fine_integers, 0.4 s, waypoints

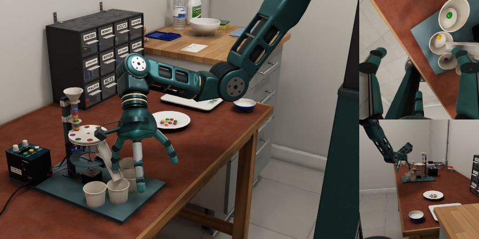R 301 420 109, -14 0 -99, 50 -86 -7, 148, tips 0 -84 152, 73 42 152, -73 42 152. Camera -232 1198 671, 44 -79 -41, -87 -49 2
30054,41961,10942,-29849,-8147,2095,14780,0,-8394,15193,7265,4194,15218,-7293,4210,15243

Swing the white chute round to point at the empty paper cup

30335,39201,10878,-29865,-8123,2120,14780,0,-8395,15190,7364,4194,15218,-7349,4177,15183
